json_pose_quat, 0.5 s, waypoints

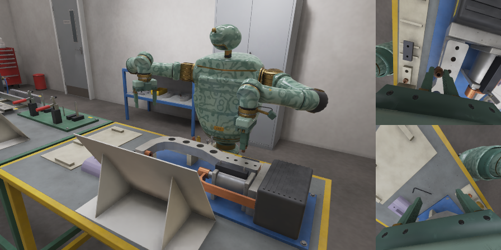R 418 -301 207, 0 0 -100, -87 50 0, 84. L 514 231 146, -1 0 -100, 100 -6 -1, 22. Base. Camera 1356 419 545, -83 -43 -36, -46 89 2
{"right": {"position": [0.418, -0.301, 0.207], "rotation": [0.001, -0.500, 0.866, -0.001], "gripper": 0.084}, "left": {"position": [0.514, 0.231, 0.146], "rotation": [0.003, -0.726, -0.687, 0.004], "gripper": 0.022}, "base": [0.000, 0.000, 0.000]}

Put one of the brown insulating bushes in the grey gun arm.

{"right": {"position": [0.418, -0.301, 0.206]}, "left": {"position": [0.551, 0.255, 0.131], "rotation": [0.001, -0.726, -0.687, -0.002], "gripper": 0.000}}
